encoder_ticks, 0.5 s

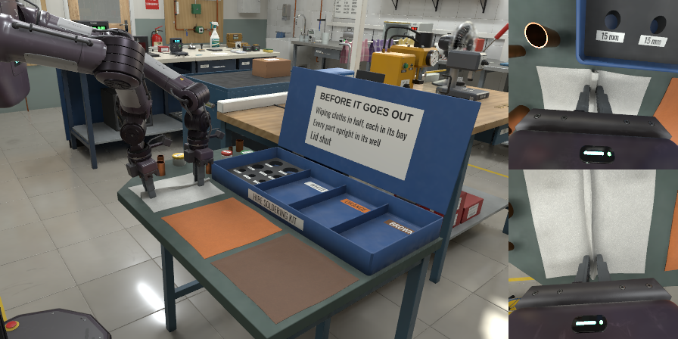R joints 80 5 -119 86 -54 -18 151, 423 35 15, 17 7 -98, 35 -94 0, 13. L joints 77 4 -116 43 -62 9 154, 583 91 13, 0 0 -100, 34 -94 0, 13. Torso joints 784. Base. Camera 368 -1142 562, 29 88 -37, 95 -30 3
2953,2099,694,3032,1430,1846,3765,13,2920,2092,731,2532,1347,2154,3803,13,784,0,0,2048

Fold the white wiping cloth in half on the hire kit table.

2949,2099,692,3027,1433,1846,3761,9,2916,2087,730,2523,1349,2157,3801,8,784,0,0,2048
